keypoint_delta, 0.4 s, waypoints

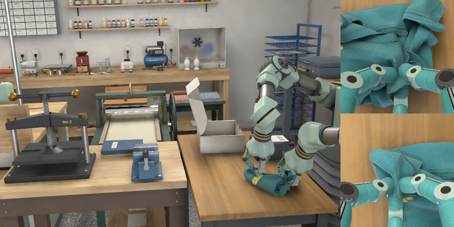R 295 569 1235, -2 95 30, 90 15 -41, 2, tips 0 -10 144, 9 4 142, -7 1 142. L 392 578 1186, -14 84 53, 88 -14 46, 3, tips 0 10 145, 4 -6 142, -12 -1 143. Base. Camera 622, -1 27 96, 100 3 0

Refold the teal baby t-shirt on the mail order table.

R507483512491503491505504481t500518489i477488483m521490485 L500500500510499505491502495t500480487i480515483m527509482 B500500500
